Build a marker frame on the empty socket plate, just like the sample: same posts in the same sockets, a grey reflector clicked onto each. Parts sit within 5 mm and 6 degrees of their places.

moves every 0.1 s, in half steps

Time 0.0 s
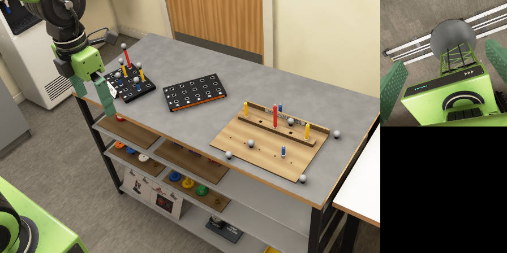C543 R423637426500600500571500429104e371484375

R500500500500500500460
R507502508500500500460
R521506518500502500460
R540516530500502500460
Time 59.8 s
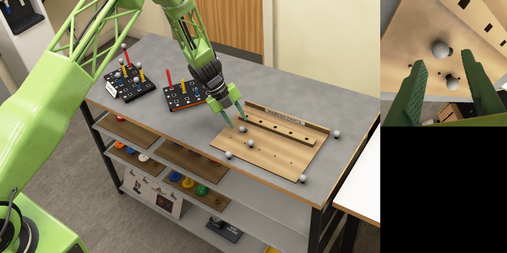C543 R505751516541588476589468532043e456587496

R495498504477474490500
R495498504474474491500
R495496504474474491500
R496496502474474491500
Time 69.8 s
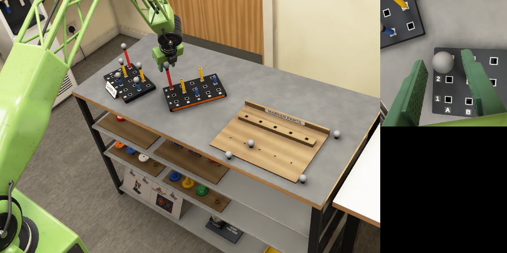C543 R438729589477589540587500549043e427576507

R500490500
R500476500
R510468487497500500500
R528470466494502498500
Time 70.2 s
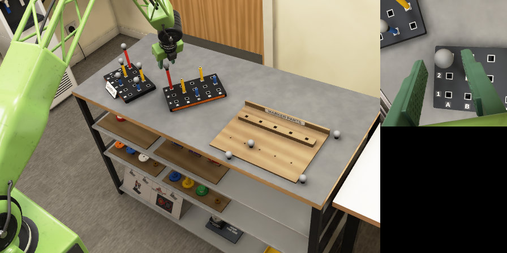C543 R439724587477589539587501549043e427573505

R547482443491504498500
R559498427490506497500
R567510420488506496500
R568514416486506495500
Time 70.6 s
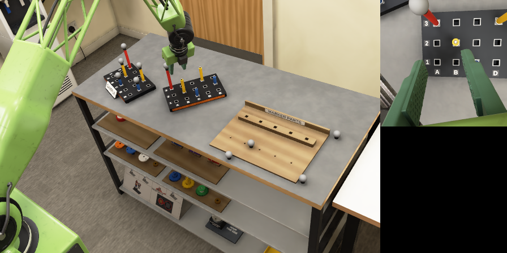C543 R452724571481592533589502545043e434568498

R571518415486506495500
R568520416488506496500
R569522417488506496500
R568522416486506495500
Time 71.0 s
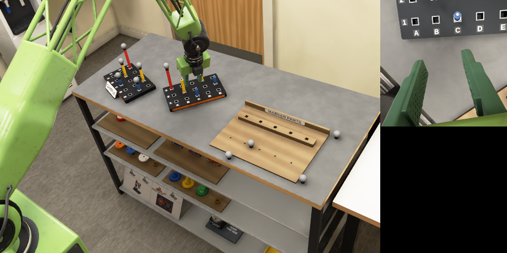C543 R467728553485595526591504541043e445567491

R569522417486506495500
R569522417488506493500
R568524416488506493500
R568524416489506494500
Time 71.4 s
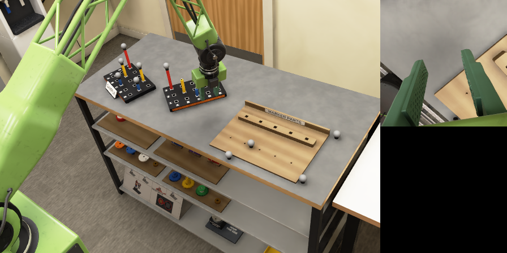C543 R481733535490598518593503537043e455568484

R569524417488506496500
R568522416486508495500
R567522417488508493500
R567524417488506493500
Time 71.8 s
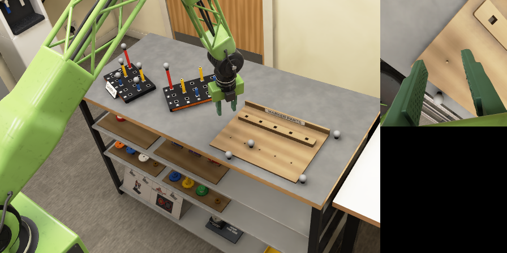C543 R496738517494599510595503531043e465570477

R569524417488506493500
R568526419489506494500
R561526425490506493500
R552528437490506493500
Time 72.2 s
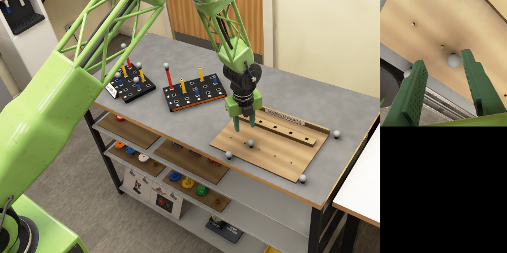C543 R509744500498600503596501527043e476573469

R538528456494504495500
R521526476497502498500
R506522492
R500510500498500499500
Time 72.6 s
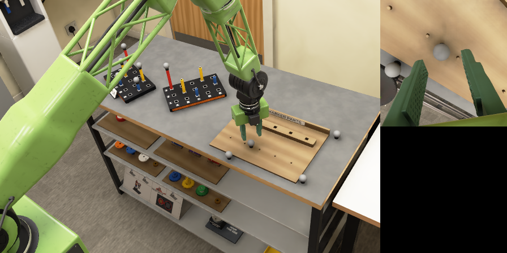C543 R513749496500600500597500526043e481578467

R500502500
hold
hold
R498512499
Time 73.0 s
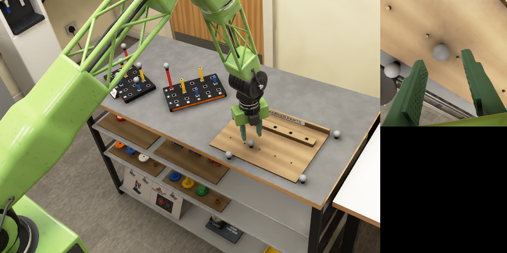C543 R513749496500600500597500526043e481578468

R496524499
R496534499
R497536500
R498532499
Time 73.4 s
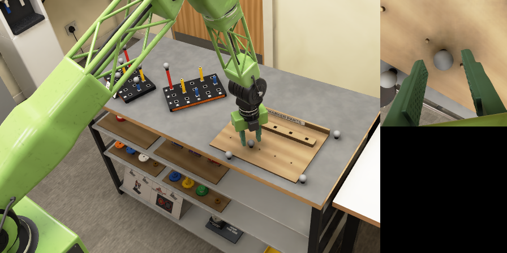C543 R512756495500600500597500526043e482583470

R500524500
hold
hold
hold
R500500500500500500460
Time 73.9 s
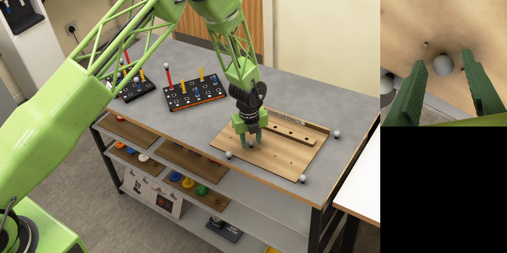C543 R512758495500600500597500526043e483586470

R500502500500500500460
R500502500500500500460
R500500500
hold
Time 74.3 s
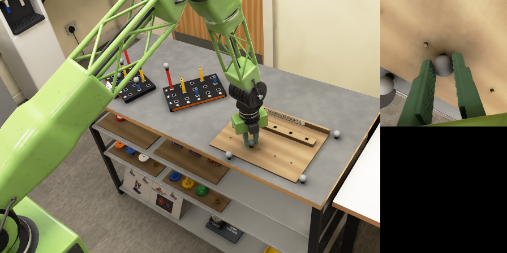C543 R512758495500600500597500526022e483586470

hold
R500498500
R500482500
R498464503500502500500
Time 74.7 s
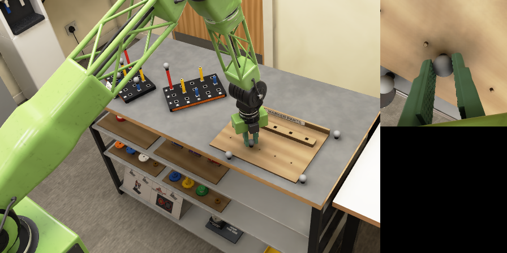C543 R512757496500600500597500526022e483585470

R485452524500504500500
R470452547500508500500
R455462574497512500500
R447470588499514502500
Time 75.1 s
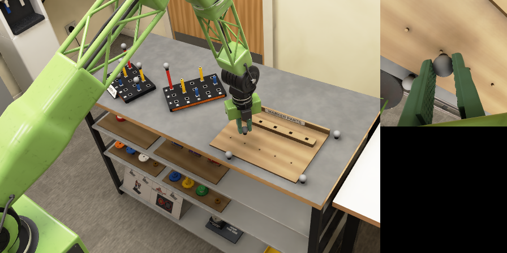C543 R507747505500600500598500520022e475577474

R442478594500514500500
R439480595501514498500
R439482595500512500500
R441484596500512500500
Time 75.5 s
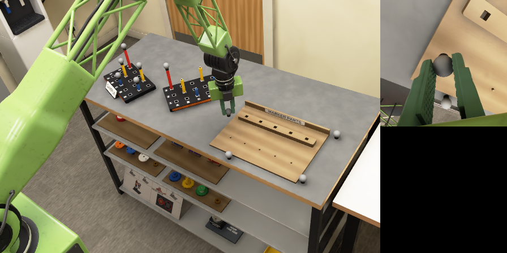C543 R494743525500600499599500510022e461576485

R441486596502514501500
R440484597502514501500
R441486596500514500500
R439488595500514500500
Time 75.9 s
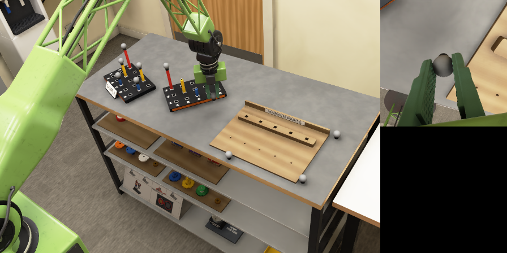C543 R482739546500600499600500500022e449578496

R439490595500514500500
R442492594503514500500
R448500586503512500500
R456508569500510500500
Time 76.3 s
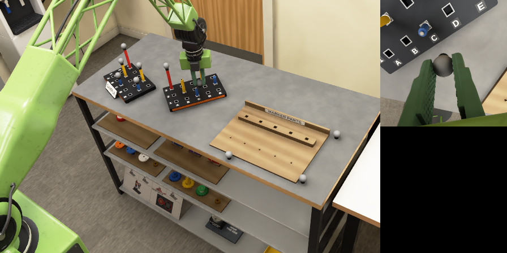C543 R470738565500600500599500490022e437582505

R472520544500506500500
R487524520
R498516503502502501500
R500506500
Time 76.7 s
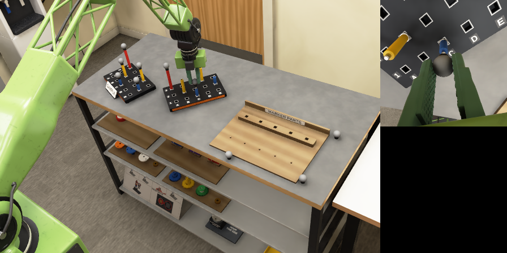C543 R466742571500600500599500487022e435587509

hold
hold
R500506500501500498500
R500514500
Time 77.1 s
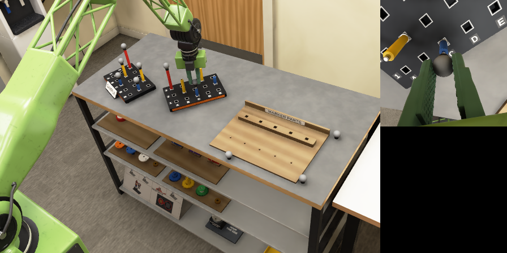C543 R466742571500600500599500486022e435587509

R500518500501500498500
R501516498
R501514498
R500516500
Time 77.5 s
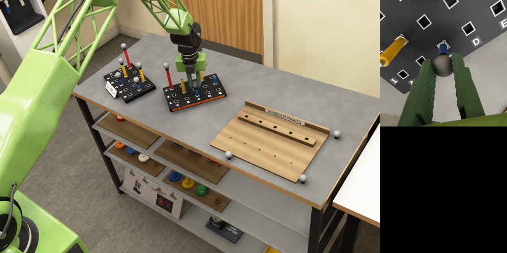C543 R466746571501600501599499486022e435589510

R500518500
R500524500
R500524500
hold
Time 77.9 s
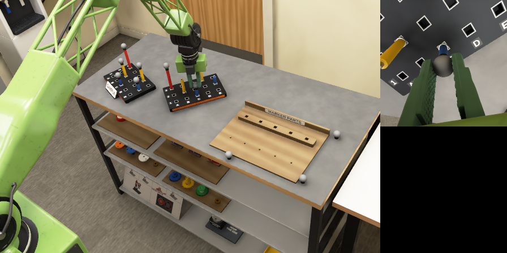C543 R466746571501600501599499486022e435590510

R498514499
R498506499
R500500497
R501494498
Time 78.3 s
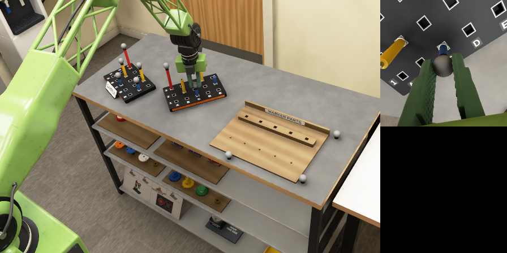C543 R466746571501600501599499486022e435589510

R500494500
hold
hold
hold
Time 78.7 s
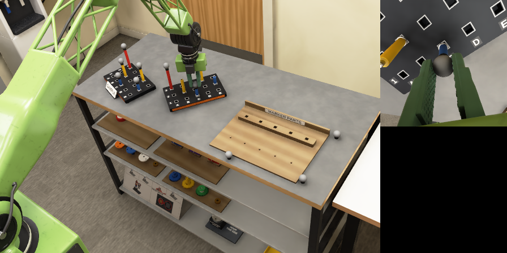C543 R466745571501600501599499486022e435589510

R500504500
R500508500
R500508500
hold
hold
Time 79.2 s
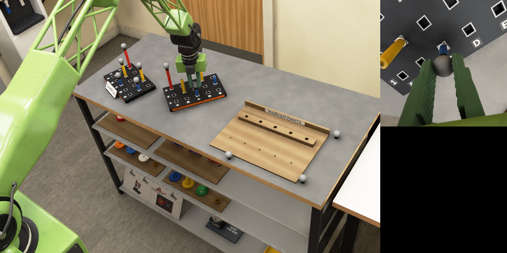C543 R466746571501600501599499486022e435590510

R500504500500500500522
hold
R500502500
hold
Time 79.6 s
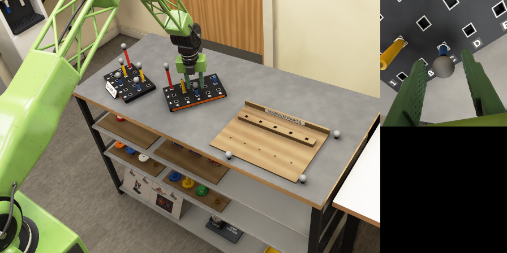C543 R466747571501600501599499486044e435590510

hold
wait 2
R500498500
R500488500
R500474500
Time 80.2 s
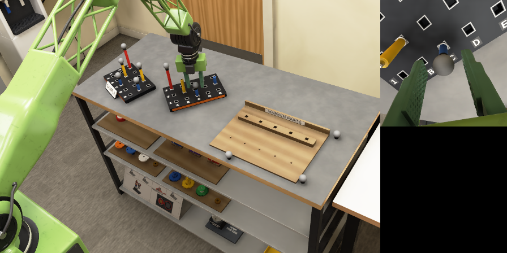C543 R466745571501600501599499486044e435589510

R505466484500502500500
R515466454500508500500
R525474424500514500500
R531486406499518502500
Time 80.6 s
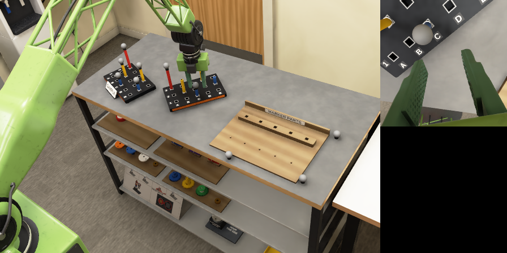C543 R470739560501600501598499479044e437580504

R534500398499518502500
R536506395499518502500
R535506394500518500500
R533508392500518500500
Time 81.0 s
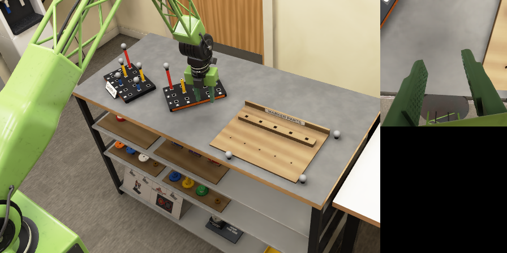C543 R477740537501600501594500466044e447574495

R535508394497518500500
R535510394497520500500
R535512394499520502500
R533512395499518502500
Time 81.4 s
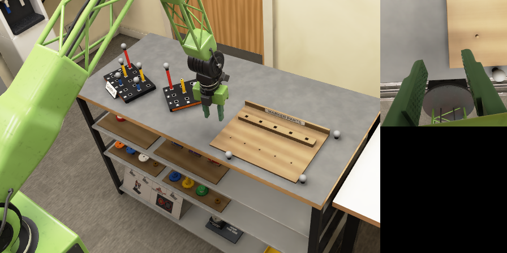C543 R484742514500600501588500453044e457571485

R533514395500518500500
R533516395498518499500
R531518401497516500500
R528522416499514502500
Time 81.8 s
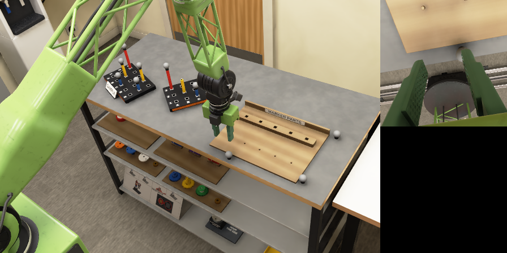C543 R490746493500600500582500443044e469570474

R520526440500512500500
R510528467
R503522490500504500500
hold
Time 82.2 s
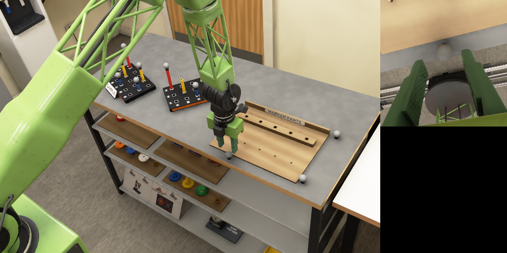C543 R492751487500600500579500438044e475574471

hold
R500500500
hold
hold
